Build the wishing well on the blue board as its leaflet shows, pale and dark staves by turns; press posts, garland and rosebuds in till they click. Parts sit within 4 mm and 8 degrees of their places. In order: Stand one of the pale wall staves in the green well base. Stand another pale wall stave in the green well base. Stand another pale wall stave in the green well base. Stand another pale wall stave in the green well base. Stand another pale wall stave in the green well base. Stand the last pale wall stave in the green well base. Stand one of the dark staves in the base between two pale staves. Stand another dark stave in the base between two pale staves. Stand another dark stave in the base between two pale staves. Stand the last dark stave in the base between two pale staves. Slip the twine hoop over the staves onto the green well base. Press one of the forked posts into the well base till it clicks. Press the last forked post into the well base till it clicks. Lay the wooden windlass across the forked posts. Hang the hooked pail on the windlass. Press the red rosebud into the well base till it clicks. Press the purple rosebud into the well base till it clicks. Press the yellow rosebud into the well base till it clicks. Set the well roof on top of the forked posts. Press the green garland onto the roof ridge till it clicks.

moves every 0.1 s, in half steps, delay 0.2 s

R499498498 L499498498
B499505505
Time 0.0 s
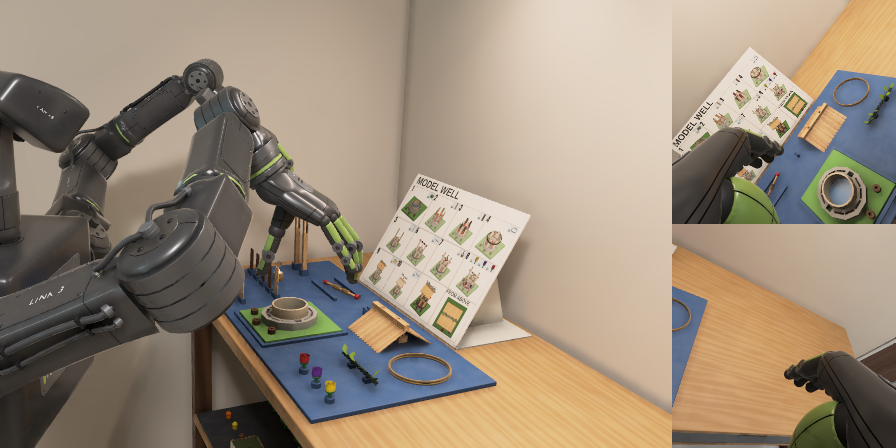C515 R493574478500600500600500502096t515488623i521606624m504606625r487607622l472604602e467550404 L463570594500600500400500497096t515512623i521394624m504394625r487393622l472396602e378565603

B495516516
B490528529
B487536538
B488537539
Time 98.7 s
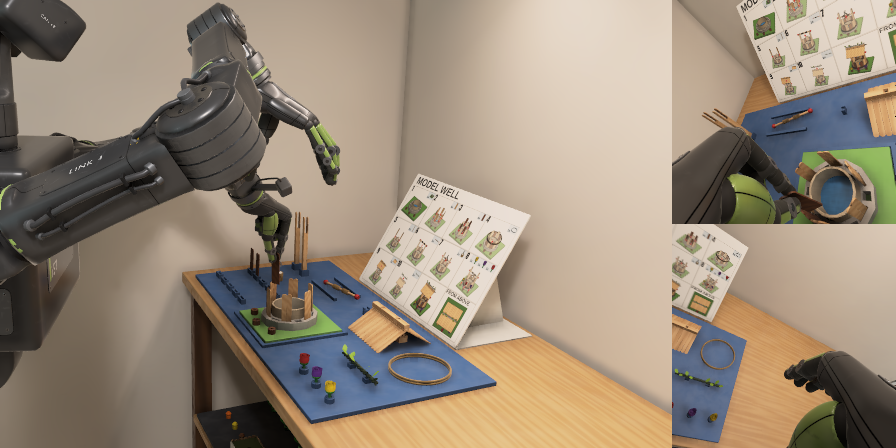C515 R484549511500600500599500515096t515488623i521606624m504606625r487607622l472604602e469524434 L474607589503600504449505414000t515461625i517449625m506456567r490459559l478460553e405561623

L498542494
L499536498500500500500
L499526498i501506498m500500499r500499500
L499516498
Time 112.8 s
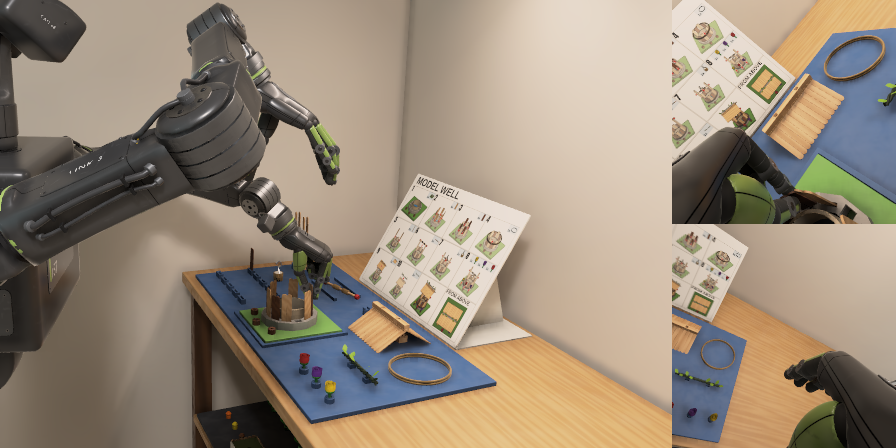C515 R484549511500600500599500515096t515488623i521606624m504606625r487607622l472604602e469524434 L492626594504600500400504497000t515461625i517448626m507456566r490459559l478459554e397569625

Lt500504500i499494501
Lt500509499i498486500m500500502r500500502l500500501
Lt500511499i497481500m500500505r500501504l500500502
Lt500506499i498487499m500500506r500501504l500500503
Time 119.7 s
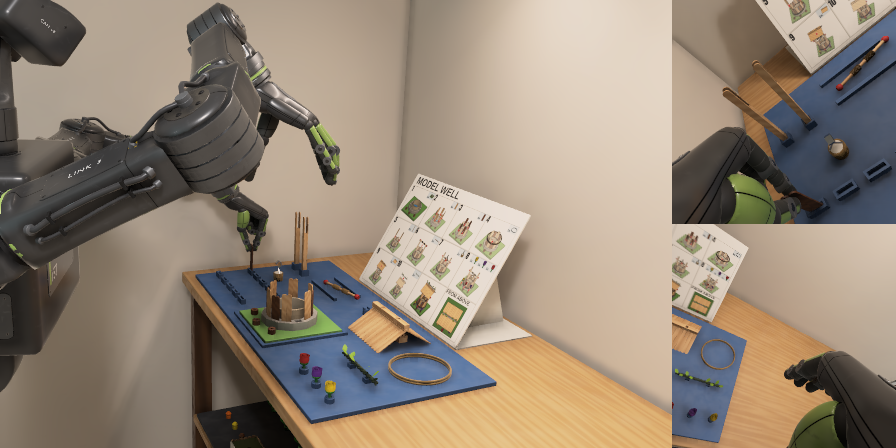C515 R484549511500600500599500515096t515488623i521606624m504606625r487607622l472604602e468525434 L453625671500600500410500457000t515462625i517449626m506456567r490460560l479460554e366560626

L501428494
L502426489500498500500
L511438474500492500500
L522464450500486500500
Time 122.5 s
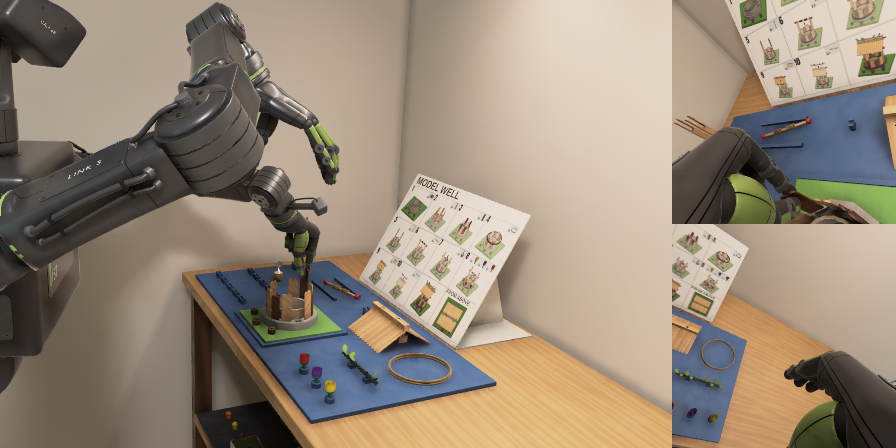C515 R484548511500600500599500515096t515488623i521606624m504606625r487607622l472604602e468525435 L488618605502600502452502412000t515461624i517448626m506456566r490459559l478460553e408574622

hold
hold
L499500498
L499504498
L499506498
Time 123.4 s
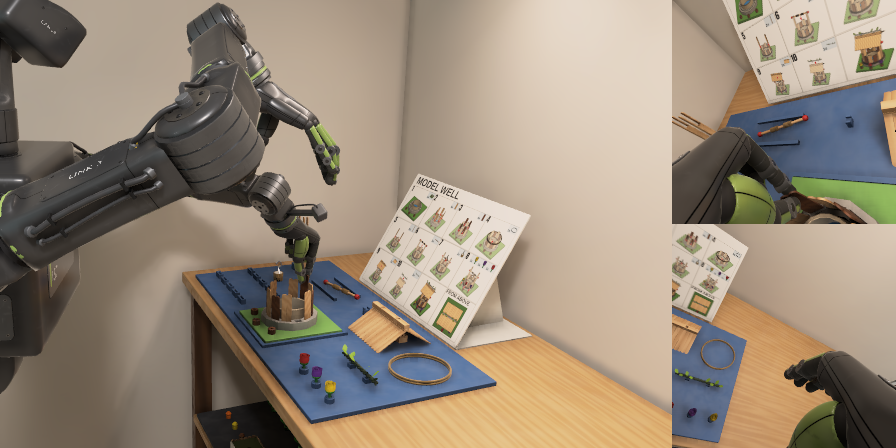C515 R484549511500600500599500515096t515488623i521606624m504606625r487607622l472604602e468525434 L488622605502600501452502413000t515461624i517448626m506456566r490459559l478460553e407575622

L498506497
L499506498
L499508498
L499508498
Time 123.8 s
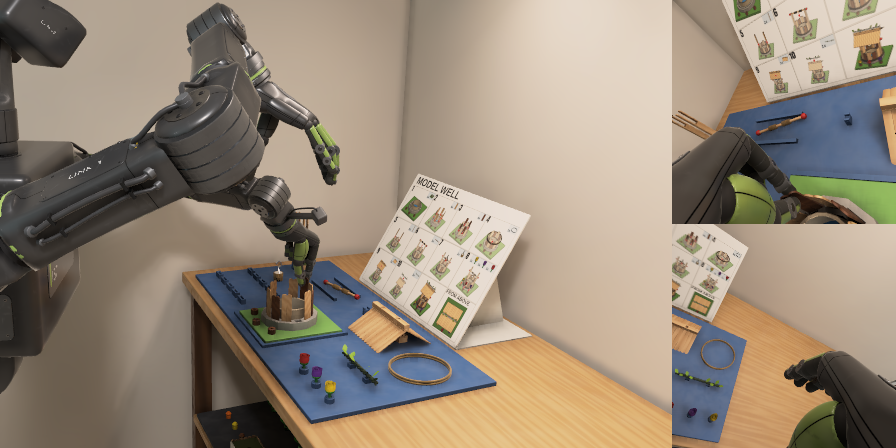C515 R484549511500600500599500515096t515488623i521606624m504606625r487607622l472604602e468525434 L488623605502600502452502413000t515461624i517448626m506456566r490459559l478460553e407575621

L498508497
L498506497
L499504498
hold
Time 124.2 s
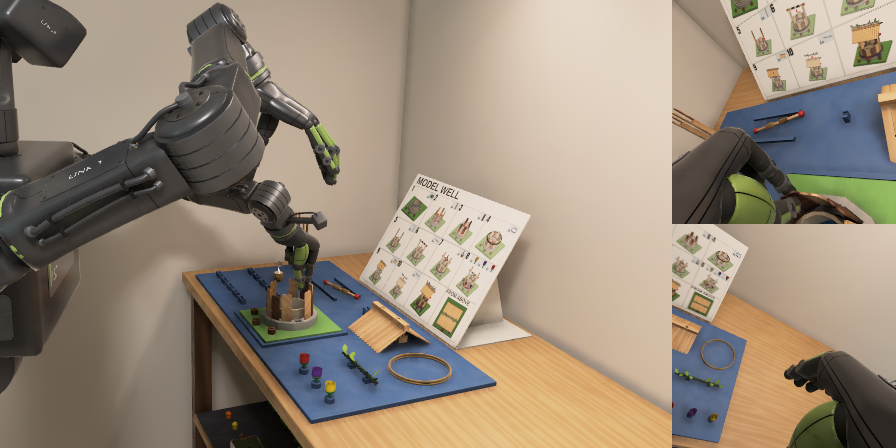C515 R484549511500600500599500515096t515488623i521606624m504606625r487607622l472604602e468525435 L488625605502600501452502413000t515461624i517448626m506456566r490459559l478460553e407576621

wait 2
Lt500497499i500503499
Lt499500500i500501500
Lt500502500i500498500
Lt501504500i500496500
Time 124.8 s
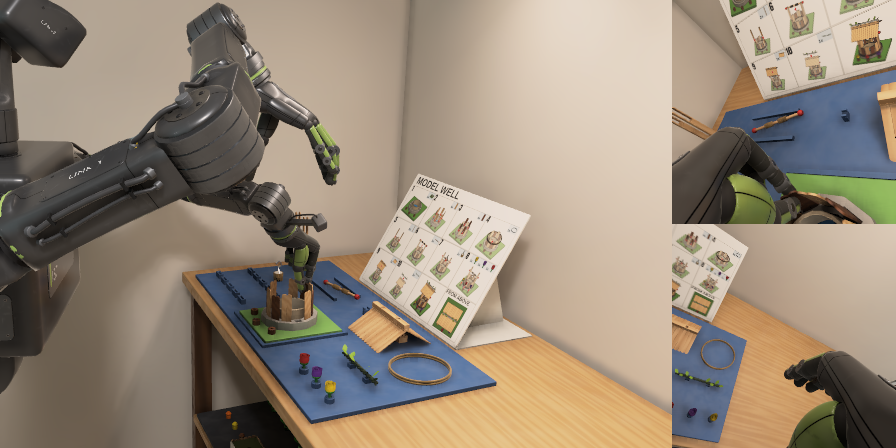C515 R484549511500600500599500515096t515488623i521606624m504606625r487607622l472604602e468525434 L488626605502600501452502413000t515462624i517448626m506456566r490459559l478460553e407576621

Lt501510500i499487500m500500502r500500502l500500502
Lt500509500i498488500m500501505r500501504l500501504
Lt500505500r500501504
Li499498500m500500505r500501504l501501503
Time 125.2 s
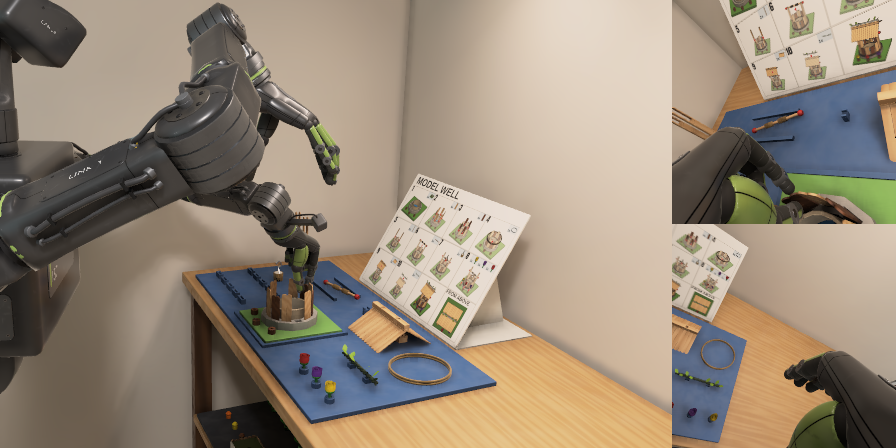C515 R484549511500600500599500515096t515488623i521606624m504606625r487607622l472604602e468525434 L488626605502600501452502413002t516466624i517443626m506456567r490459559l478460554e407576621

Lt500499500m500500502
Lm500500502r500500502l500500502
Lm500500502r500500502
Ll500500501
hold
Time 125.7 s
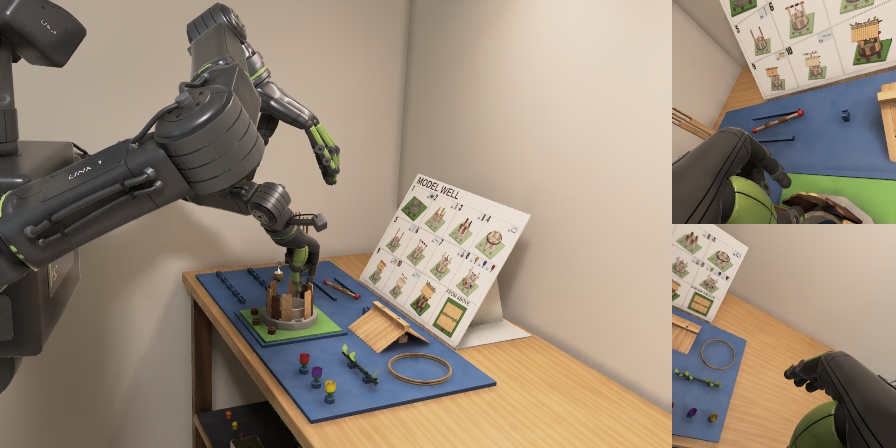C515 R484549511500600500599500515096t515488623i521606624m504606625r487607622l472604602e468525434 L488626605502600501452502413009t515471624i515435626m506457573r490460565l478461559e407576621

hold
L498490497
L498480497t500501500i500499500
L498468497
L500460496
L506452484500506500500
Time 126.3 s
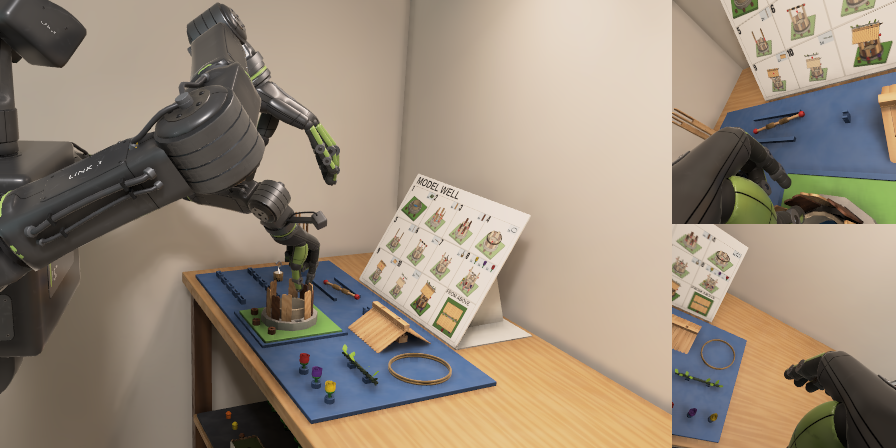C515 R484549511500600500599500515096t515488623i521606624m504606625r487607622l472604602e468525434 L488624605502600502452502412010t515471624i515435626m506457574r490460566l479461560e407576621

L517452470500516500500
L523470459501524502500
L528488451501526502500
L530496447500528500500e527498487
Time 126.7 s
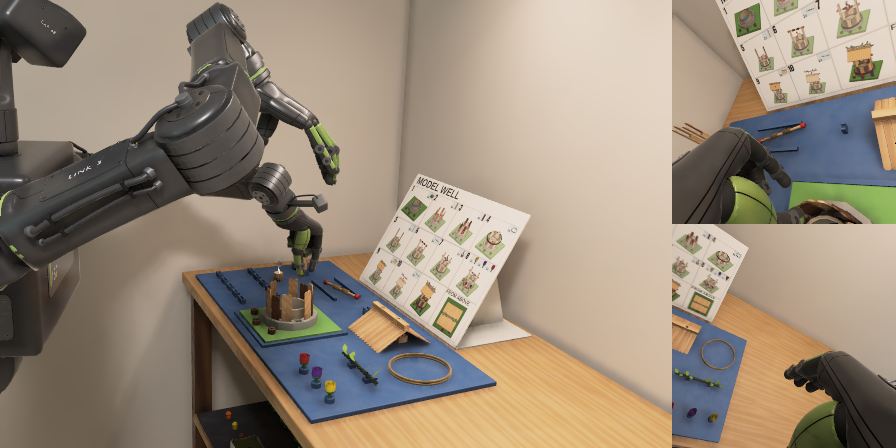C515 R484549511500600500599500515096t515488623i521606624m504606625r487607622l472604602e468525434 L490615602502600501447502415011t515472624i515435626m506456574r490460566l479461560e409574621

L530498447500530500500e526498488
L530498447500530500500e527502487
L529500445500530500500e528506484
L529496445500530500500e528502484
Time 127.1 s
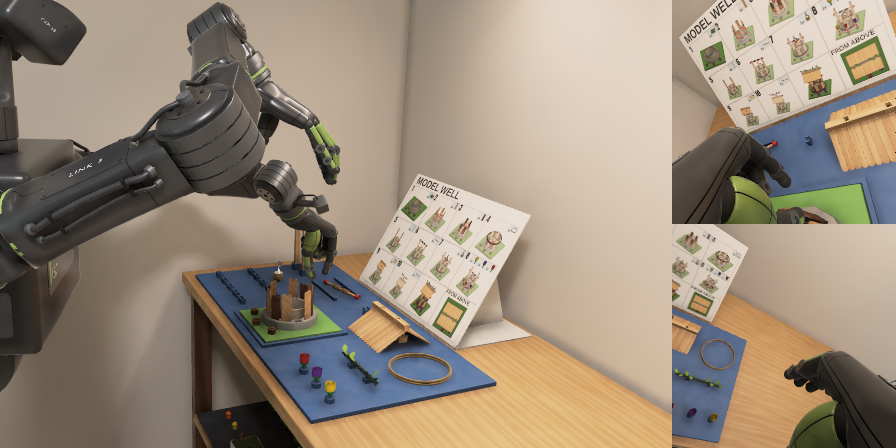C515 R484549511500600500599500515096t515488623i521606624m504606625r487607622l472604602e468525434 L496614591501600501430502429011t515472624i515435626m506456574r490460566l479461560e415573618

L529498445498530501500
L529498445498530501500
L530496447500528500500
L530496447500528500500
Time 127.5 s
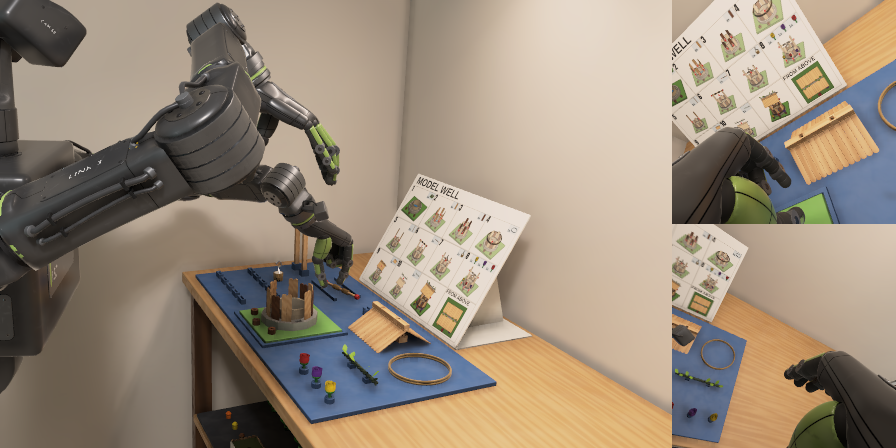C515 R484549511500600500599500515096t515488623i521606624m504606625r487607622l472604602e468525435 L503614580500600501415501447011t515472624i515435626m506456574r490460566l479461560e422574615

L532498446500530500500
L536504448499530498500
L538510449499530498500
L544516450500528500500
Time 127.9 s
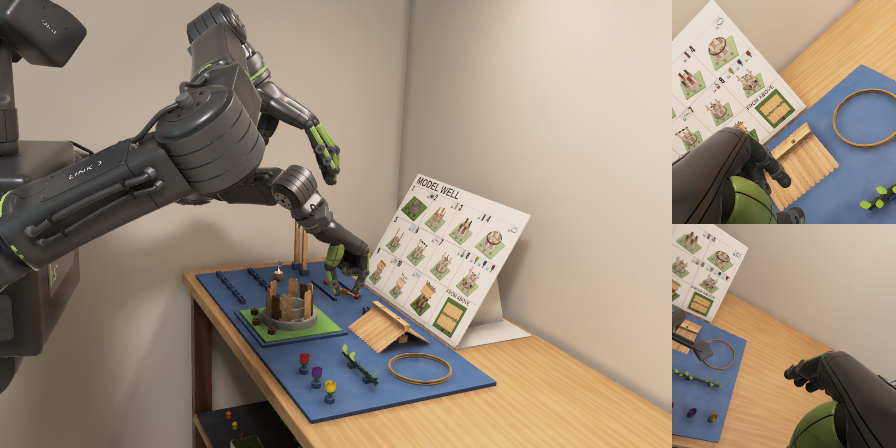C515 R484549511500600500599500515096t515488623i521606624m504606625r487607622l472604602e468525435 L510614569500600501406500466011t515472624i515435626m506456574r490460566l479461560e428575610

L548520452500528500500
L550524451499530498500e534506464
L547528455499528498500
L540534462501522497500
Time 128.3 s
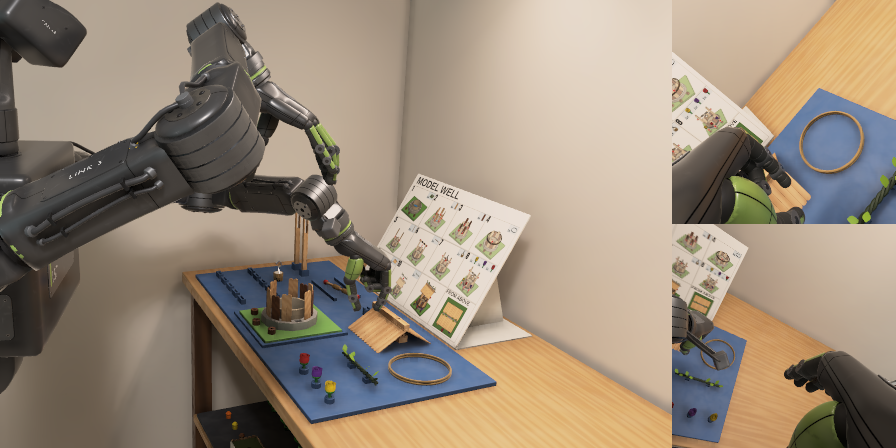C515 R484549511500600500599500515096t515488623i521606624m504606625r487607622l472604602e468525435 L520618558500600500401500488011t515472624i515435626m506456574r490460566l479461560e436577603

L528544470502518499500
L514544484
L503544493499504498500
L497538499
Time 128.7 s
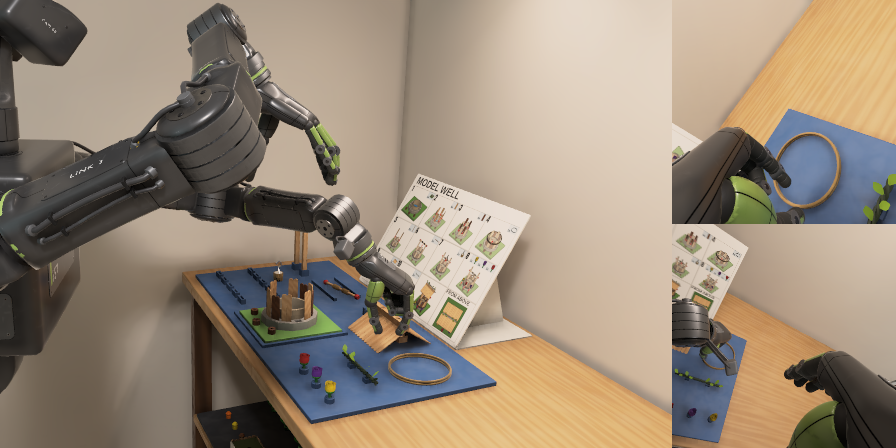C515 R484549511500600500599500515096t515488623i521606624m504606625r487607622l472604602e468525435 L529626550500600501400500506011t515472624i515435626m506456574r490460566l479461560e442580595

L497530499
L499520498
L499514498
hold
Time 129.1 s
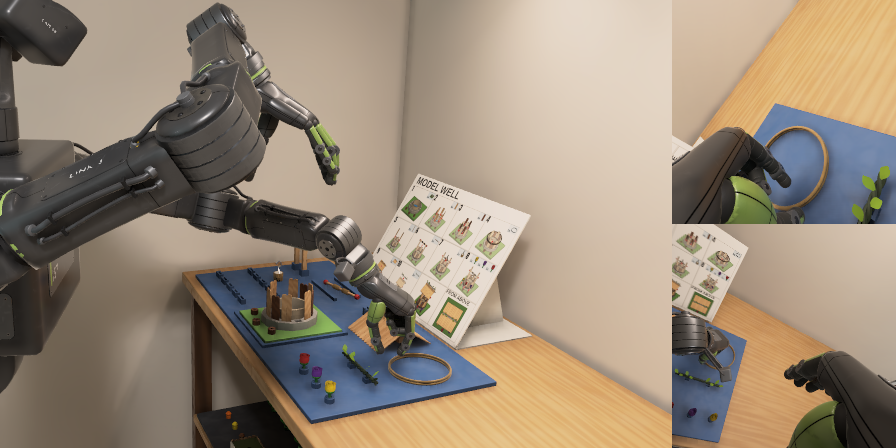C515 R484549511500600500599500515096t515488623i521606624m504606625r487607622l472604602e468525435 L529635549500600500400500508011t515472624i515435626m506456574r490460566l479461560e441584594

hold
hold
L497502499
L496508500
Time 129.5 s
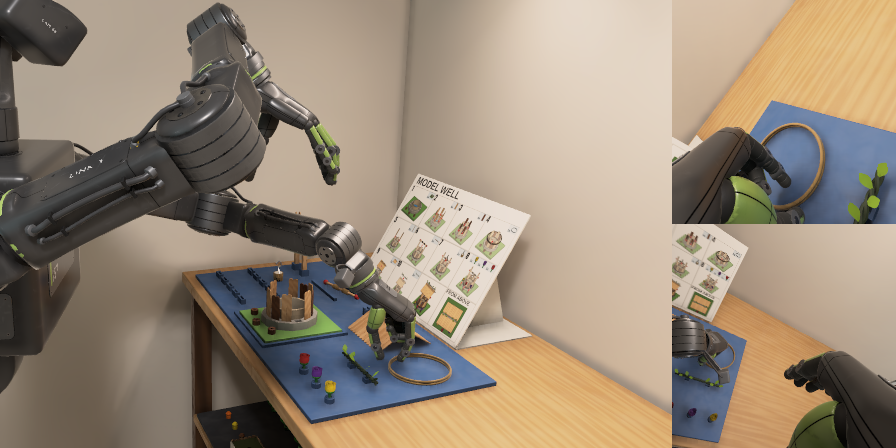C515 R484549511500600500599500515096t515488623i521606624m504606625r487607622l472604602e468525435 L530637549500600500400500508011t515472624i515435626m506456574r490460566l479461560e441585594

L496512500
L497510499
L497510499
L497508499
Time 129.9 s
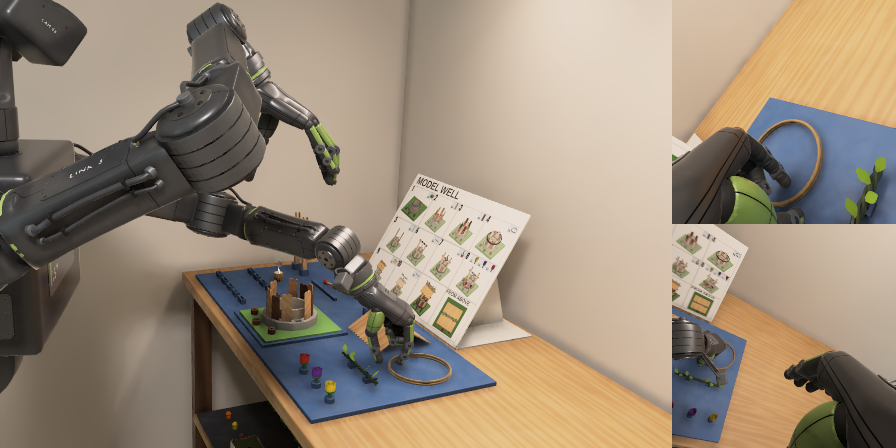C515 R484549511500600500599500515096t515488623i521606624m504606625r487607622l472604602e468525435 L529639550500600500400500508011t515472624i515435626m506456574r490460566l479461560e441586594

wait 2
L499500498
hold
Lt500494500i500506500
hold
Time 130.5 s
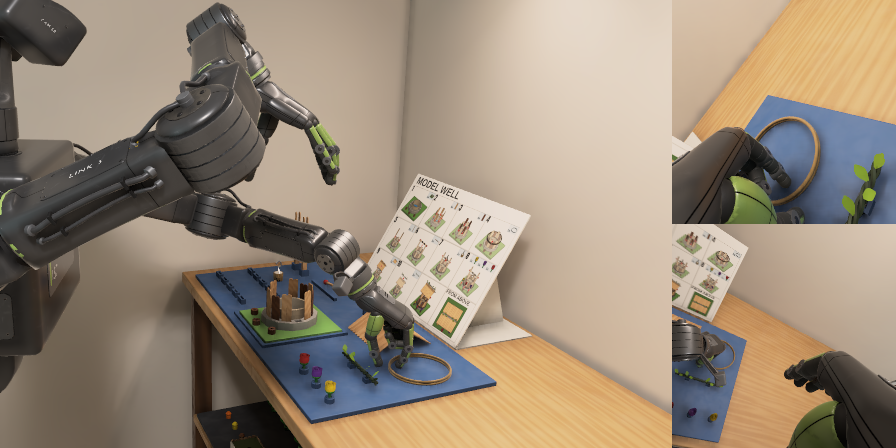C515 R484549511500600500599500515096t515488623i521606624m504606625r487607622l472604602e468525435 L529641550501600500400501508011t515472624i515435626m506456574r490460566l479461560e440587594

Li501507500
Lt500495500i501508499
Lt500496500
L494502499499500503500t500496499i501508498m500500499r500500499
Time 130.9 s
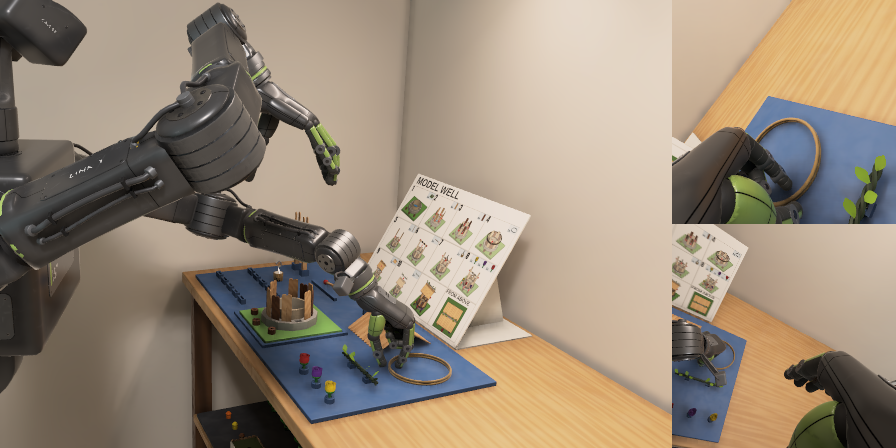C515 R484549511500600500599500515096t515488623i521606624m504606625r487607622l472604602e468525435 L530640550501600500400501508004t515466625i515438627m506456574r490460566l479461560e441587593

Lt501492498i502511497m500500497r500500497l500500498
Lt500492497i502511496l501500497
Li501508497m500500497r500500497
L496498498m500500497r500500497l501499497
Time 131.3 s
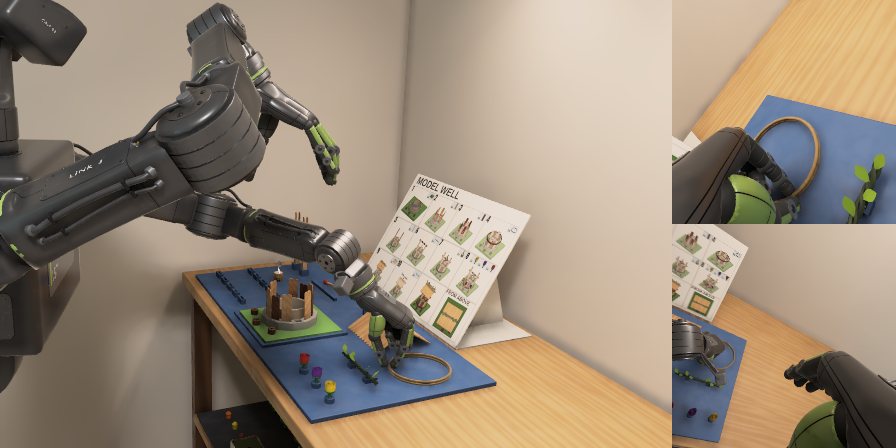C515 R484549511500600500599500515096t515488623i521606624m504606625r487607622l472604602e468525435 L529641550500600500400500508000t516461624i516445625m506456572r490460564l479461558e441587593

L499496498m500500497r500500497
L499494498m500500497r500500497l500500498
Lt501494498m500500497r500500497l500500498
hold
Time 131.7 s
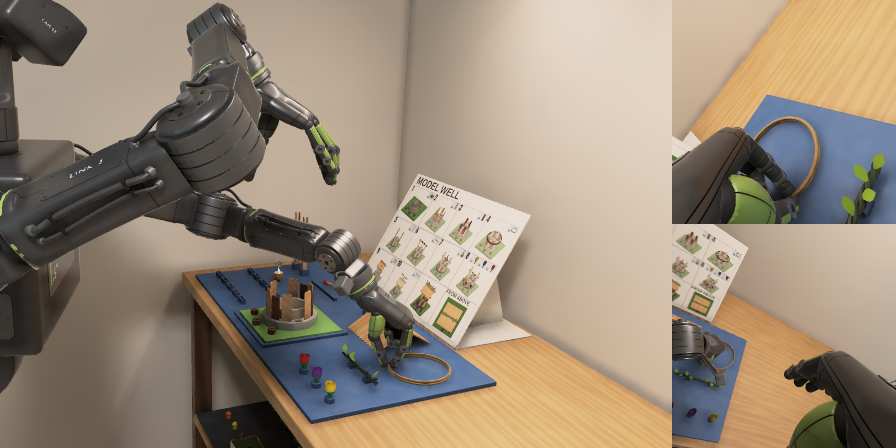C515 R484549511500600500599500515096t515488623i521606624m504606625r487607622l472604602e468525435 L529641550500600500400500508000t515461623i516446625m506456569r491460561l479460555e441587593

Lm500500497r500499498l500499498
L497494499
L497490499m500500497
L499486498m500499498r499499499l500499499
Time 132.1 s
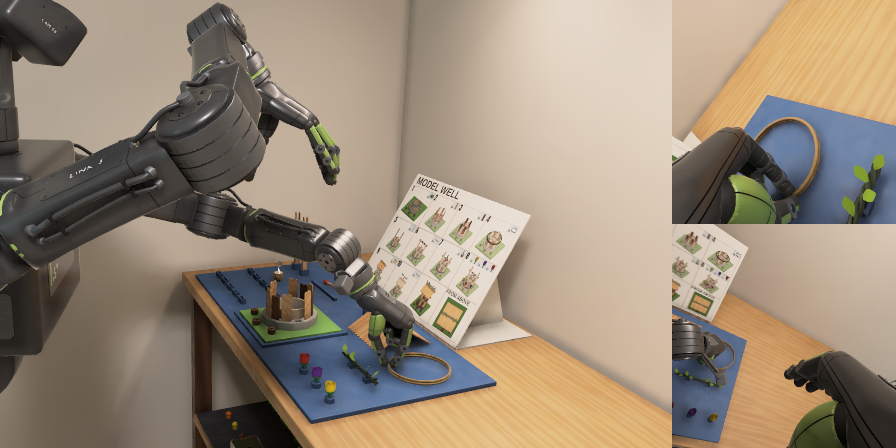C515 R484549511500600500599500515096t515488623i521606624m504606625r487607622l472604602e468525435 L529640550500600500400500508000t516461623i516446625m506456566r491460558l479460553e441587593

L498482497
L498480497
L499480498m500500499r500499499
L499484498e504488502
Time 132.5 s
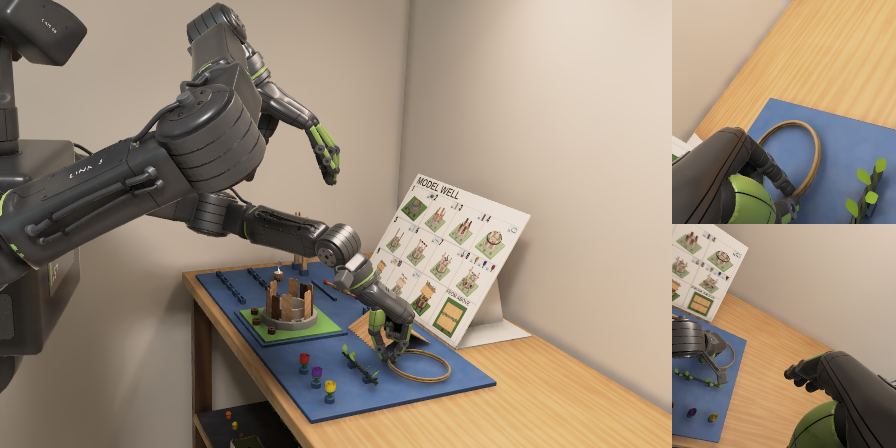C515 R484549511500600500599500515096t515488623i521606624m504606625r487607622l472604602e468525435 L529638550500600500400500508000t516461623i516446625m506455563r490459557l478459552e441586594

L497486499
L497490499
hold
hold
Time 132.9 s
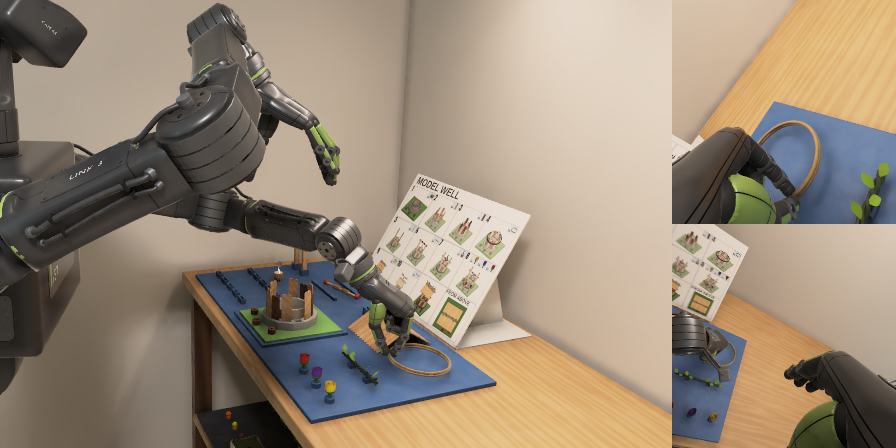C515 R484549511500600500599500515096t515488623i521606624m504606625r487607622l472604602e468525435 L529635550500600500400500508000t516461623i516446625m507455563r490458556l478459551e441584595

L499492498
L499484498
L499474498
L497466499
L497458499
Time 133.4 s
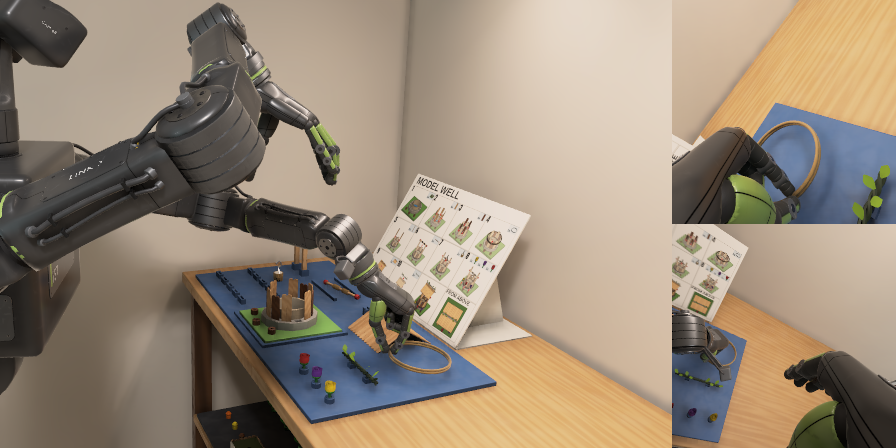C515 R484549511500600500599500515096t515488623i521606624m504606625r487607622l472604602e468525435 L529633550500600500400500508000t516461623i516446625m507455562r490458556l478459551e441583595

L499450498
L499440498
L495436503500502500500
L482444516500508500500
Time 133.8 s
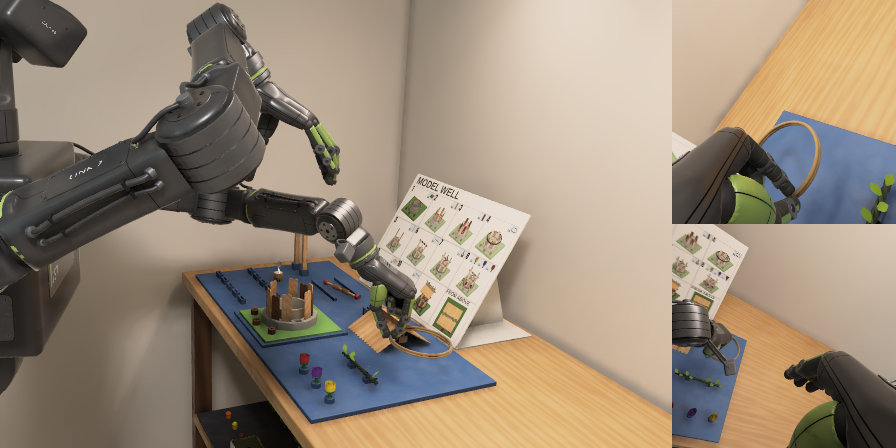C515 R484549511500600500599500515096t515488623i521606624m504606625r487607622l472604602e468525435 L529625550500600500400500508000t516461623i516446625m507455562r490458556l478459551e442580596

L469456530499514498500
L460474538499520498500e460488545
L456490543499524498500
L454496544499524498500
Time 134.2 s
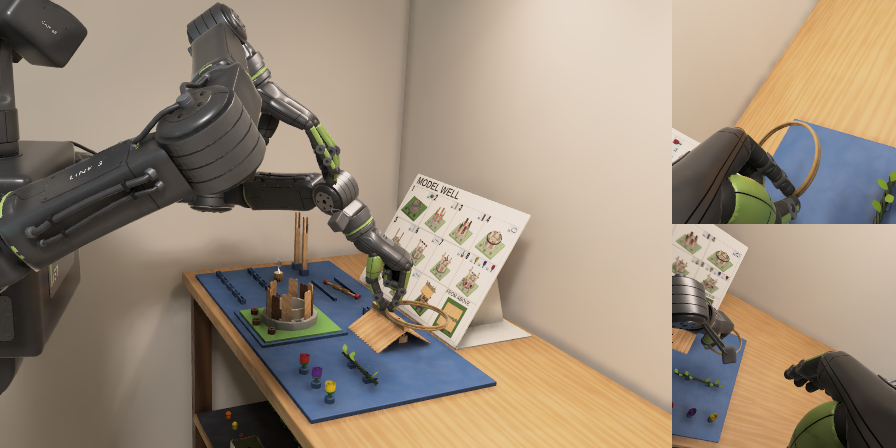C515 R484549511500600500599500515096t515488623i521606624m504606625r487607622l472604602e468525435 L526613553500600499401500514000t516461623i516446625m507455562r490458556l478459551e439575600

L453500545497524499500
L453498545497526499500
L453496545499526498500
L453496545499524498500
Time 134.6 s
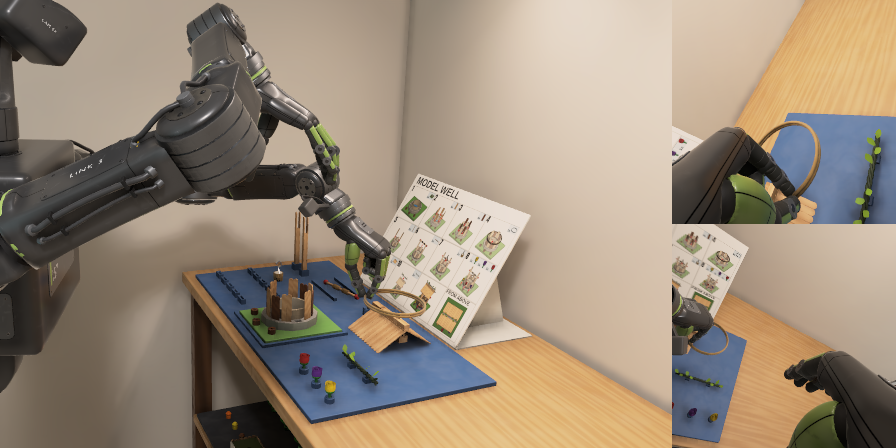C515 R484549511500600500599500515096t515488623i521606624m504606625r487607622l472604602e468525435 L516612564502600498405502531000t516461623i516446625m507455562r490458556l478459551e428575610

L454498544499524498500
L456498545497524499500
L456498545497524499500
L456498545499524498500
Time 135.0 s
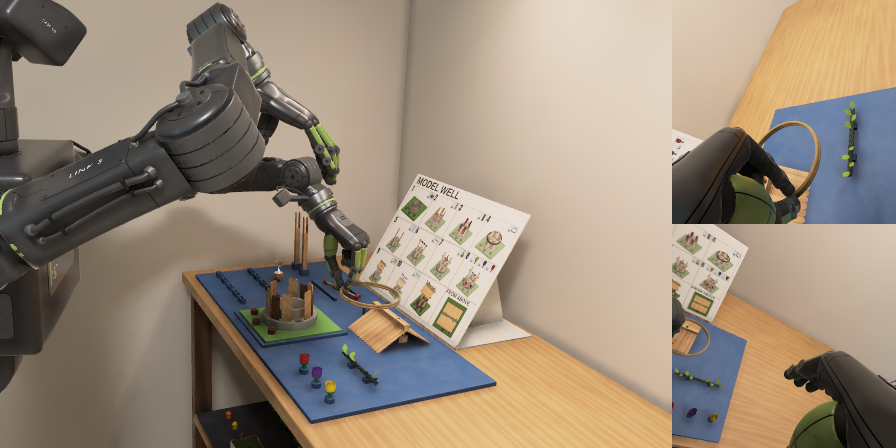C515 R484549511500600500599500515096t515488623i521606624m504606625r487607622l472604602e468525434 L506612574503600497413504549000t516461623i516446625m507455562r490458556l478459551e416575618

L454498544499524498500
L453498545499524498500
L453496545499526498500
L453498545497526499500
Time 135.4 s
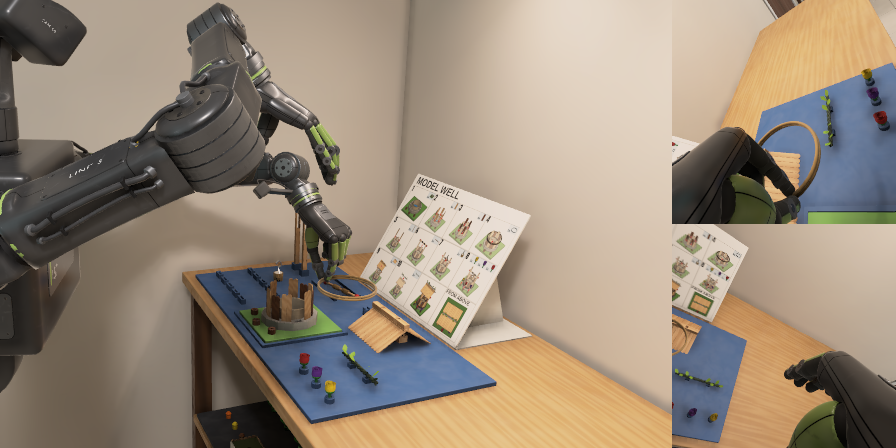C515 R484549511500600500599500515096t515488623i521606624m504606625r487607622l472604602e468525434 L498612583503600495422506562000t516461623i516446625m507455562r490458556l478459551e407574622

L456498545497524499500
L456498545499524498500
L457498544499524498500
L459498540500522500500
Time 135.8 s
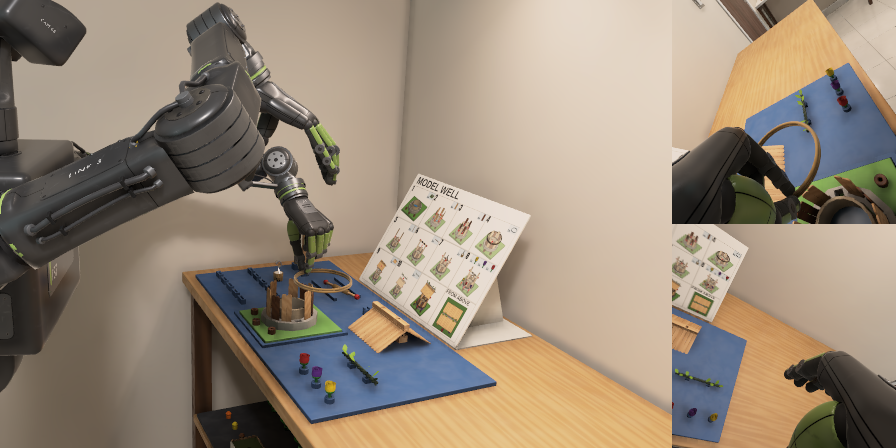C515 R484549511500600500599500515096t515488623i521606624m504606625r487607622l472604602e468525434 L487612595504600493436508577000t516461623i516446625m507455562r490458556l478459551e399573624

L462500534500520500500e486490504
L468504528500516500500
L473504525500514500500
L481510515
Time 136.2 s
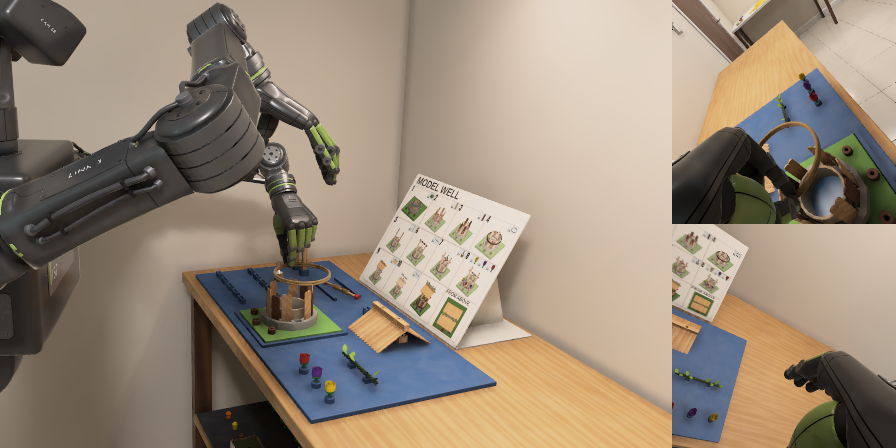C515 R484549511500600500599500515096t515488623i521606624m504606625r487607622l472604602e468525434 L479612603504600491449509585000t516461623i516446625m507455562r490458556l478459551e394572625

L492516505500504500500
L496514500
L498510497
hold
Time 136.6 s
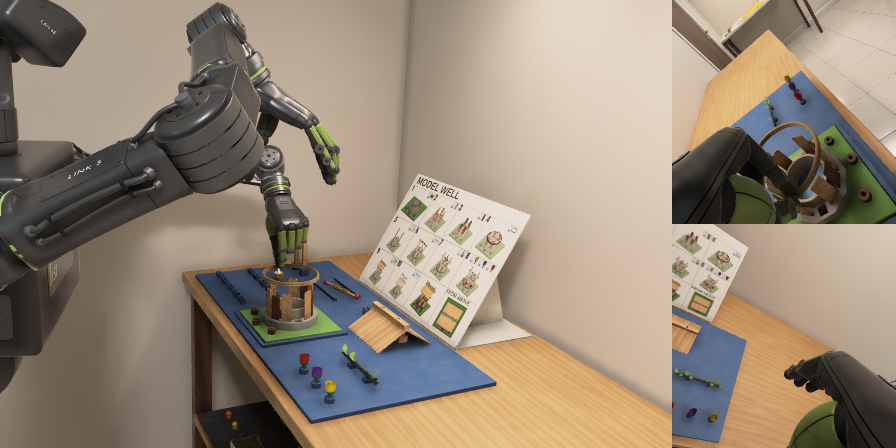C515 R484549511500600500599500515096t515488623i521606624m504606625r487607622l472604602e468525434 L475615608503600491456510589000t516461623i516446625m507455562r490458556l478459551e393572626

hold
hold
L499500498499500498500
L498504497496500498500
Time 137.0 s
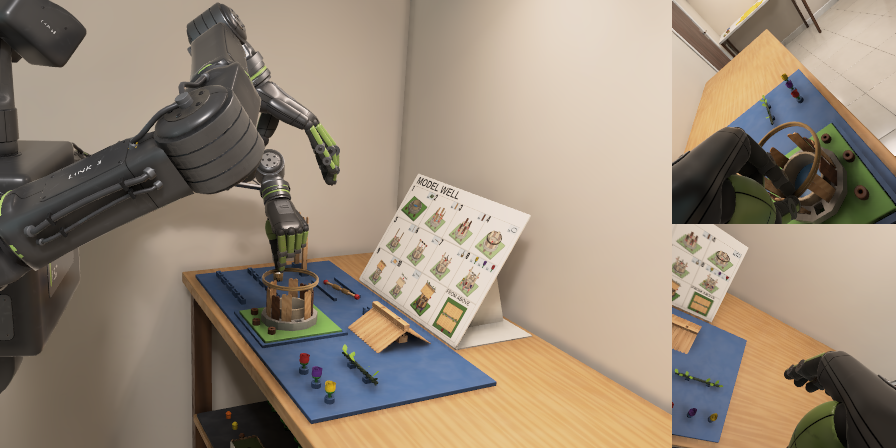C515 R484549511500600500599500515096t515488623i521606624m504606625r487607622l472604602e468525434 L474617608503600491456510590000t516461623i516446625m507455562r490458556l478459551e393572626

L498508497
L500512496497500499500
L500514496
L498514497
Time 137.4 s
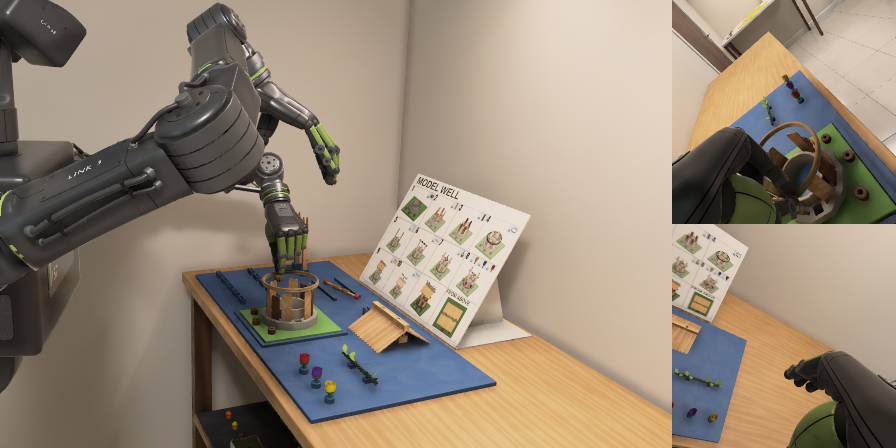C515 R484549511500600500599500515096t515488623i521606624m504606625r487607622l472604602e468525434 L475619608504599489457512589000t516461623i516446625m507455562r490458556l478459551e392572626

L499514498
L499514498
L498514497
L496516498
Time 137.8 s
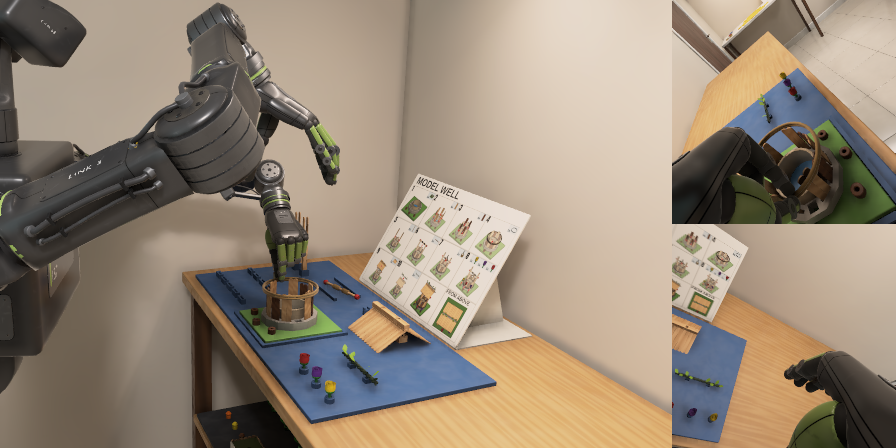C515 R484549511500600500599500515096t515488623i521606624m504606625r487607622l472604602e468525434 L475623608504599488457513589000t516461623i516446625m507455562r490458556l478459551e393574625

L497516499
L499514498
L499512498t502493498i501507498r500499499
L499510498
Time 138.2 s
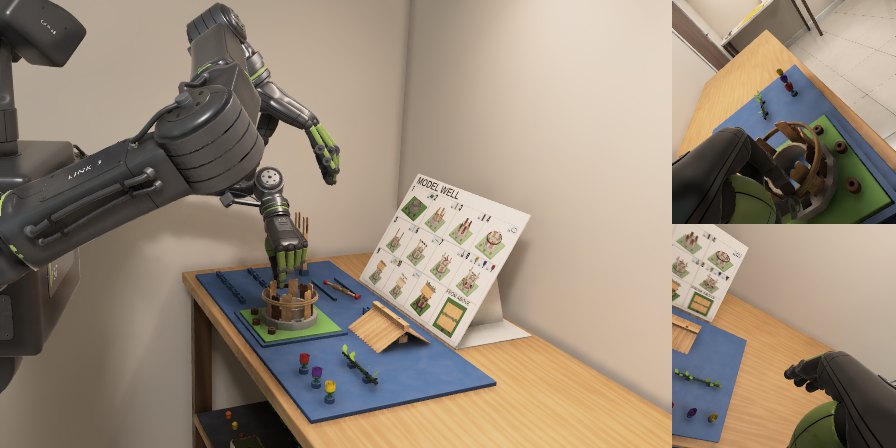C515 R484549511500600500599500515096t515488623i521606624m504606625r487607622l472604602e468525434 L474626608504599488457513589000t516461623i516446625m507455562r490458556l478459551e393575625

L499506498
L498502497
L498500497
hold
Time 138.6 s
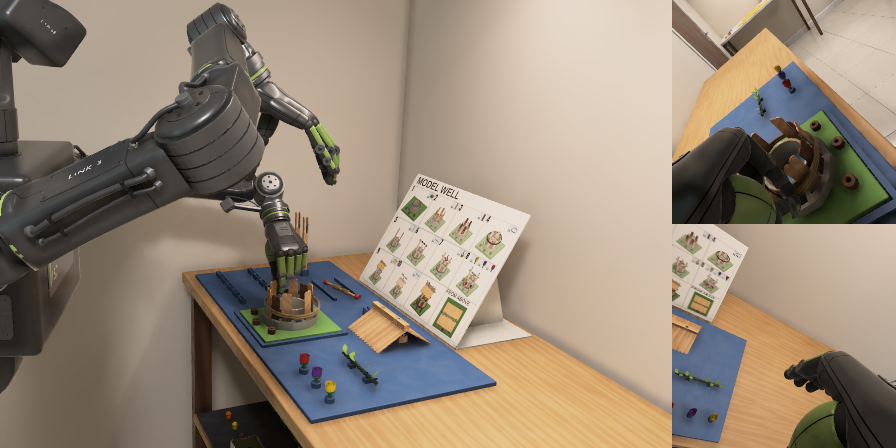C515 R484549511500600500599500515096t515488623i521606624m504606625r487607622l472604602e468525434 L475629608504599488457513589000t517460623i516446625m507455562r490457556l478459551e393576625

hold
hold
Lt500497499i501504499
Lt500501500i500501500
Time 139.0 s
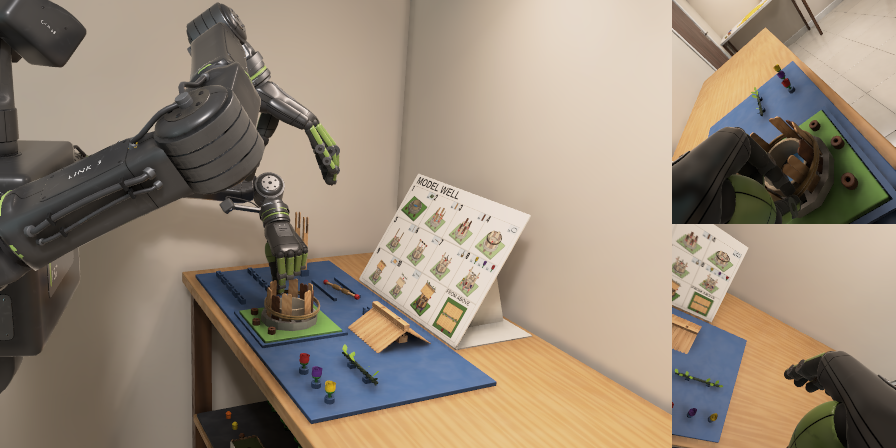C515 R484549511500600500599500515096t515488623i521606624m504606625r487607622l472604602e468525434 L475629608504599488457513589000t517460623i516446625m507455562r490457556l478459551e393576625

Lt500502500i500498500
Lt500504500i499496500
Lt500507500i499492499m500500502r500501502l500501502
Lt499506501i499493500m500501507r500502506l500501504
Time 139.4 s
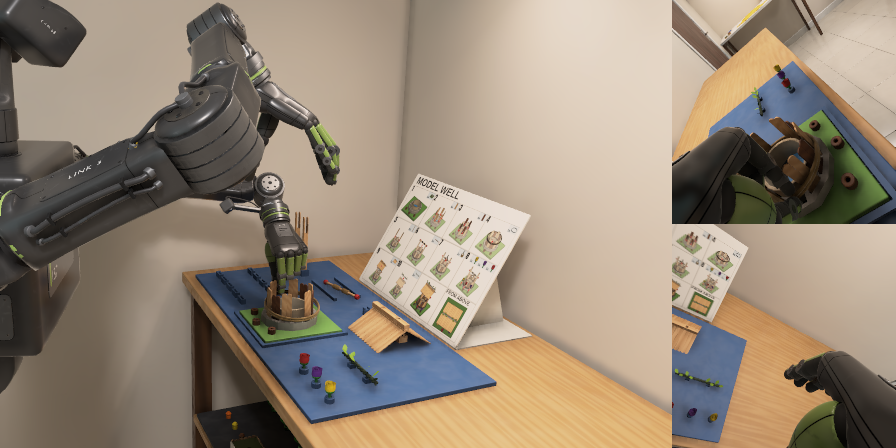C515 R484549511500600500599500515096t515488623i521606624m504606625r487607622l472604602e468525434 L475629608504599488457513589000t516462624i516444626m507455562r490457556l478459551e393576625

Lm500501505r500502506l500501503
Lm500501507r500503504l501501505
Lm500500505r500501503
Lm500500505l500501504
